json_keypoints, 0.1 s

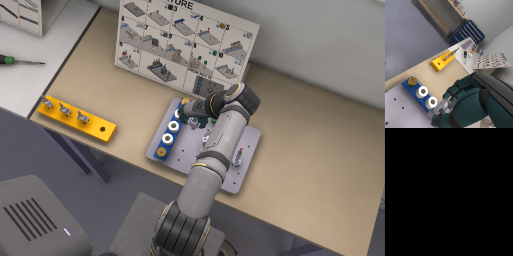R 371 105 179, 0 0 -100, -9 100 0, 29, tips 13 17 106, 18 60 106, 3 59 105. Base. Camera 9 -63 1126, 34 16 -93, 44 -90 1
{"arm": {"points": [371.1, 104.5, 299.5, 373.5, 80.6, 179.4, 368.8, 129.6, 179.6], "thumb": [13.5, 17.4, 106.2], "index": [18.0, 59.6, 105.6], "middle": [3.1, 59.1, 105.2]}, "base": [0.0, 0.0, 0.000]}

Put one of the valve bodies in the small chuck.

{"arm": {"points": [381.8, 64.7, 295.7, 383.4, 47.6, 175.8, 380.3, 81.6, 175.7], "thumb": [13.7, 30.2, 104.0], "index": [17.7, 52.8, 104.5], "middle": [3.4, 52.6, 103.5]}, "base": [0.1, 0.1, 0.000]}
